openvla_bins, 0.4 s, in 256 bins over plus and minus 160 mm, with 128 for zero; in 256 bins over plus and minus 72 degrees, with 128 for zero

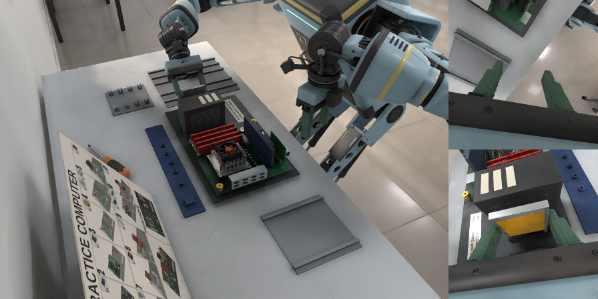R -94 -165 1160, 33 93 -18, -92 27 -28, 69. L 213 -57 887, 2 75 67, 72 -47 51, 60. Base. Camera 732, -2 -75 -66

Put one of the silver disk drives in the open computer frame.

128 131 131 128 128 128 134 128 128 128 128 128 128 138 128 128 128
